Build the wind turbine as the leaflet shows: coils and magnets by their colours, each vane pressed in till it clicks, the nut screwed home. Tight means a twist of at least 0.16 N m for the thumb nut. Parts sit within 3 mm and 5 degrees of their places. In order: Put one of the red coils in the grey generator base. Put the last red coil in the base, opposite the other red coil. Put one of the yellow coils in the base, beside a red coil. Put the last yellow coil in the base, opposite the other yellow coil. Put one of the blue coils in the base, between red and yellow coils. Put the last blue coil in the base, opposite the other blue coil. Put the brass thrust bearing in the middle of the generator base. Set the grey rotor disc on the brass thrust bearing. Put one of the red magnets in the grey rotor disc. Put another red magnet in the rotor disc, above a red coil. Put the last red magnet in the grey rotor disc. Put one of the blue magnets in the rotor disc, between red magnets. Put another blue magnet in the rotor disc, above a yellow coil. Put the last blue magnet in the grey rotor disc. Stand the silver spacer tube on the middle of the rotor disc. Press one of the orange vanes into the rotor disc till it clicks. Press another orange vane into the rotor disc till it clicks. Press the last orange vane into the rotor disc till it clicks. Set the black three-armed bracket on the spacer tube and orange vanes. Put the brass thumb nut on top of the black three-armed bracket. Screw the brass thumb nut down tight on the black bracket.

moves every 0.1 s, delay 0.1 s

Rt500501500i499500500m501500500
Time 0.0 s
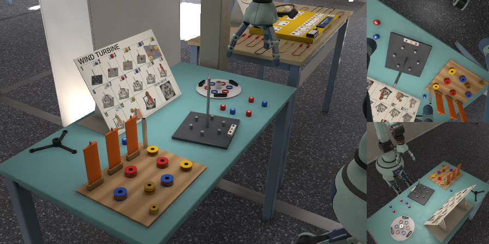C530 R559596514500600500450500414142t500418647i571541647m429541647e625513460

R498501499t500512500i490494500m510494500
R495503498500501500500
R490507496500502500500t500510499i491495499m509495499
R484511494500502500500t500506499i491495499m509495499
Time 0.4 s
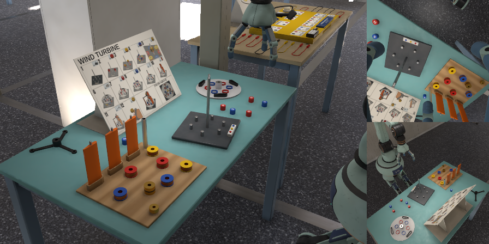C530 R558597513500600500449500414125t500429647i561535647m439535647e624513461

R476516491500503500500t500505500i490495500m510495500
R470519488500505500500t500505500i490494500m510494500
R466522487500505500500t500507500i489494500m511494500
R464523487500505501500t500508500i490494500m510494500
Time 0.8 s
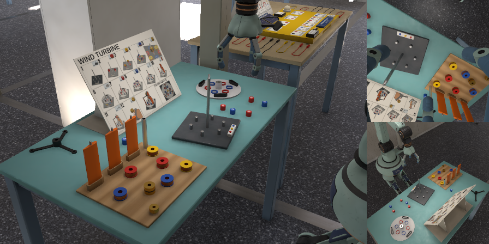C530 R546604509501600500444501417103t500437646i549529647m451529647e618514465

R463524487500505501500t500508500i490494500m510494500
R465523486500505501500t500508500i490494500m510494500
R465523486500506501500t500509500i490494500m510494500
R465523486499506501500t500509500i496497500m504497500
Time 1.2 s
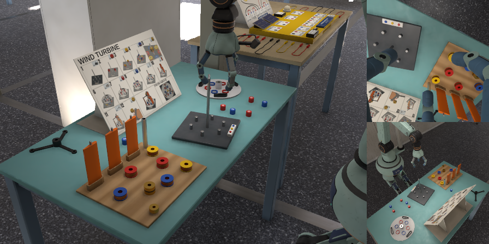C530 R531615503501600501438501422076t500447646i537521647m463521647e606518470

R465523486499505501500t500512500i496497500m504497500
R464523485500505501500t500512500i497498500m503498500
R464523485500505501500t500503500i494497499m506497499
R465523486500505501500t500513497i480489493m520489493
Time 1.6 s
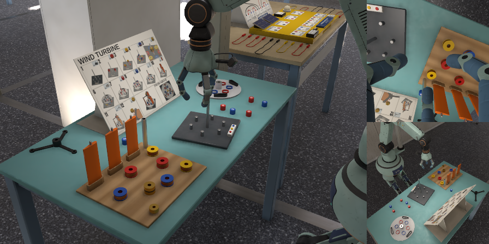C530 R515625496501600500431500427059t500461647i532518647m468518647e592524473

R465523486500505501500t500506499i493497498m507497498
R465523486500506501500t500515496i487493495m513493495
R467525487500506501500t500496502i511506504m489506504
R469529488500505501500t500494502
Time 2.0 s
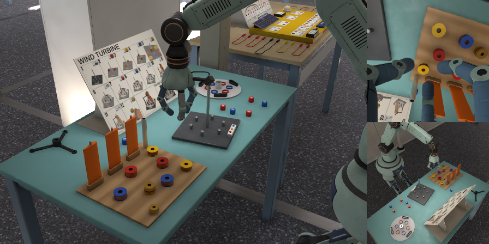C530 R500635490501600500425501433030t500473644i518511642m482511642e578533473

R475534491500503501500
R482538493
R490535496
R494530498
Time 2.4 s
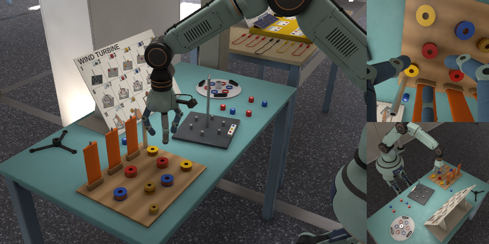C530 R490650486500600500423500436054t500465646i530517647m470517647e566545473

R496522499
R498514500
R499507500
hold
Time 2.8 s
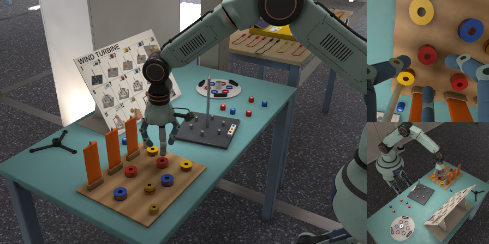C530 R488659486500600500423500436055t500465647i531518647m469518647e561550474

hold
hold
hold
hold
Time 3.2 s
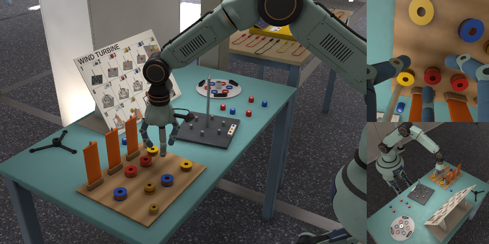C530 R488659486500600500423500436055t500465647i531518647m469518647e561550474

R499500500500499500500t500501500i498499499m502499499
R498500499500497500500t500507498i490494497m510494497
R496501497500494500500t500503500i497499500m503499500
R495502496501491500500t500509498i489494497m511494497
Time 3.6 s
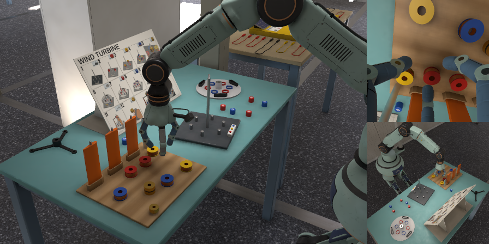C530 R487659486500600500425500434044t500469646i526515645m474515645e561550474

R493502494501488501500t500499501i503502501m497502501
R492502493501485501500
R491502492502484501500
R490502493502484501500
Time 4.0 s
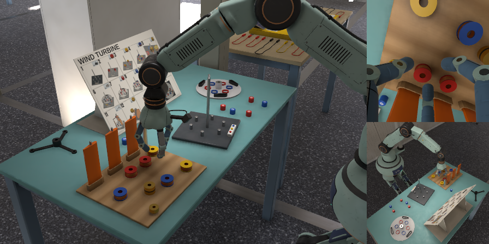C530 R484660483499600502440501420045t500469646i526515646m474515646e559552472

R490502493501483501500
R491502492501483501500
R490502492501484502500
R490503493502484502500
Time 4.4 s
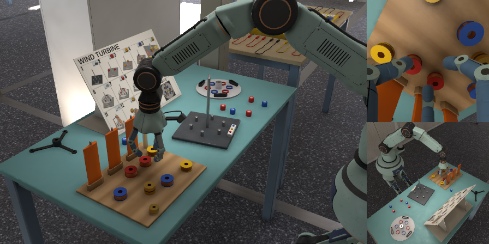C530 R480661480497600503462502408048t500468646i528516646m472516646e557554470

R491503494502484501500
R491502494501484501500
R489503494501485501500
R486504494501487501500
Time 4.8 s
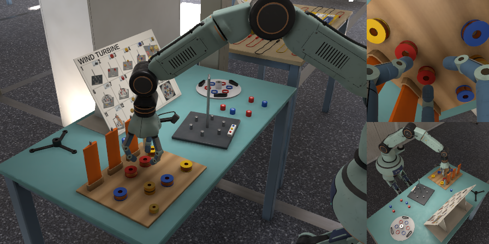C530 R476662477494600504485503401048t500468646i528516646m472516646e555557468

R481507495501493501500
R477508497500498501500
R481507498
R488505499
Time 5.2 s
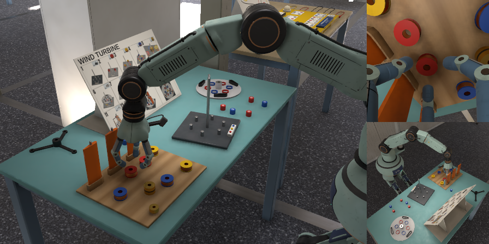C530 R467665475493600504495504400048t500468646i528516646m472516646e551564467

hold
hold
R500500500
hold
hold
